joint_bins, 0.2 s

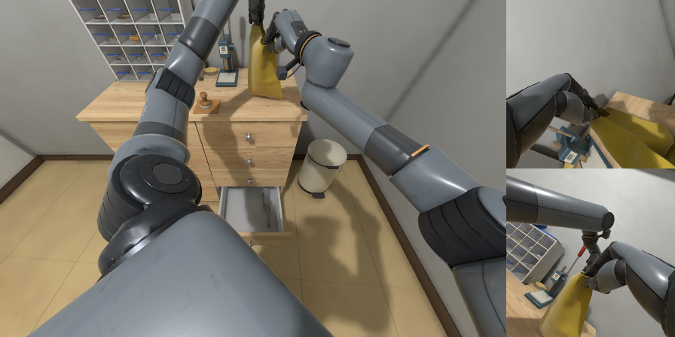R joints 89 -2 -64 57 0 -5 79, 543 425 1011, 29 78 -55, 19 52 83, 0, tips 15 40 124, 24 52 125, 6 53 125, -13 49 121. L joints 53 72 -6 73 52 -76 15, 660 585 1026, 30 9 -95, -90 -29 -31, 0, tips 16 -38 124, 24 -53 125, 6 -51 125, -13 -48 121. Torso joints 414. Camera 104 54 1162, 44 44 -78, 71 -71 0

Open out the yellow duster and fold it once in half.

150 126 124 119 145 131 133 1 128 128 128 128 128 128 128 128 128 128 128 128 146 127 125 108 132 134 111 0 128 128 128 128 128 128 128 128 128 128 128 128 128
